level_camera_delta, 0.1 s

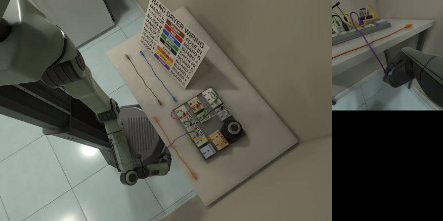R -102 1267 104, 20 74 64, 94 4 -33, 0, tips 18 44 148, 22 68 150, 8 52 81, -13 49 72. Base. Camera 2045, -8 96 28, 100 8 0

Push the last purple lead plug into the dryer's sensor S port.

R493481491493505504500t507533485i506469485m500500497r500501497
